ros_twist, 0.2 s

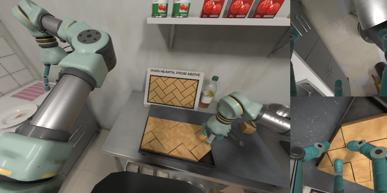R 438 -275 127, 0 0 -100, 8 100 0, 37, tips 0 -27 147, 23 13 147, -23 13 147. L 485 434 379, 0 0 -100, 0 -100 0, 142, tips 0 82 147, 71 -41 147, -71 -41 147. Base. Camera 112 11 627, 77 11 -63, 14 -99 0

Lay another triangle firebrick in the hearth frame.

right_twist: {linear: {x: 0.001, y: -0.009, z: 0.044}, angular: {x: 0.00, y: 0.00, z: 0.00}}
right_gripper: {position: 0.037}
right_thumb: {thumb_x: 0.000, thumb_y: 0.000, thumb_z: 0.000}
right_index: {index_x: 0.000, index_y: 0.000, index_z: 0.000}
right_middle: {middle_x: 0.000, middle_y: 0.000, middle_z: 0.000}
left_twist: {linear: {x: 0.000, y: 0.000, z: 0.000}, angular: {x: 0.00, y: 0.00, z: 0.00}}
left_gripper: {position: 0.142}
left_thumb: {thumb_x: 0.000, thumb_y: 0.000, thumb_z: 0.000}
left_index: {index_x: 0.000, index_y: 0.000, index_z: 0.000}
left_middle: {middle_x: 0.000, middle_y: 0.000, middle_z: 0.000}
cmd_vel: {linear: {x: 0.000, y: 0.000}, angular: {z: 0.00}}
